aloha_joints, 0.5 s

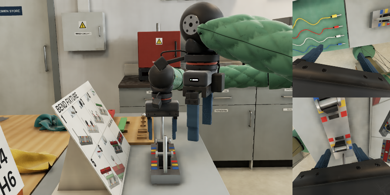R joints 85 22 -79 100 -93 100 -10, 734 69 85, 0 0 -100, 100 -3 0, 69. L joints 98 70 -78 110 -81 107 -163, 678 452 233, 0 0 -100, -42 -91 0, 110. Torso joints 564. Camera 802 1063 420, -2 -98 -20, -100 2 -2
[1.719, 1.216, -1.366, 1.915, -1.409, 1.871, -2.846, 1.00, 1.485, 0.377, -1.377, 1.753, -1.631, 1.742, -0.174, 0.63, 0.564]

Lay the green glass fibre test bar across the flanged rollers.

[1.719, 1.215, -1.366, 1.915, -1.409, 1.871, -2.845, 1.00, 1.527, 0.344, -1.362, 1.581, -1.618, 1.760, -0.308, 0.63, 0.564]
